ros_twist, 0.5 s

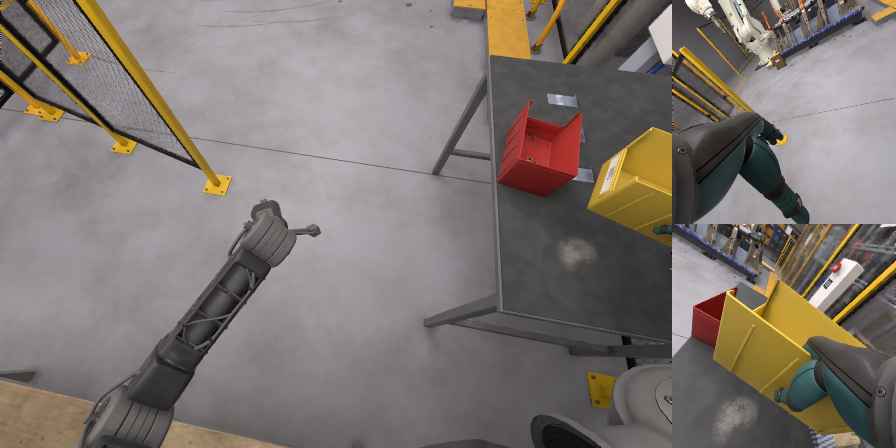R 174 -727 221, 2 -5 -100, 61 -79 5, 0, tips 16 38 124, 21 49 125, 5 49 123, -12 48 120. L 523 2 102, 0 0 -100, -100 0 0, 96, tips 15 12 123, 21 -106 124, 4 -106 125, -13 -107 122. Base. Camera 215 -23 752, 38 -16 -91, -38 -92 0

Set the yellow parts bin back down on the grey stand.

right_twist: {linear: {x: -0.132, y: 0.010, z: -0.178}, angular: {x: 0.03, y: -0.03, z: -0.22}}
right_gripper: {position: 0.000}
right_thumb: {thumb_x: -0.002, thumb_y: 0.001, thumb_z: 0.000}
right_index: {index_x: -0.002, index_y: -0.003, index_z: -0.001}
right_middle: {middle_x: 0.000, middle_y: -0.002, middle_z: -0.001}
right_ring: {ring_x: -0.001, ring_y: 0.002, ring_z: 0.003}
left_twist: {linear: {x: 0.000, y: 0.000, z: 0.000}, angular: {x: 0.00, y: 0.00, z: 0.00}}
left_gripper: {position: 0.096}
left_thumb: {thumb_x: 0.000, thumb_y: 0.000, thumb_z: 0.000}
left_index: {index_x: 0.000, index_y: 0.000, index_z: 0.000}
left_middle: {middle_x: 0.000, middle_y: 0.000, middle_z: 0.000}
left_ring: {ring_x: 0.000, ring_y: 0.000, ring_z: 0.000}
cmd_vel: {linear: {x: 0.000, y: 0.000}, angular: {z: 0.000}}
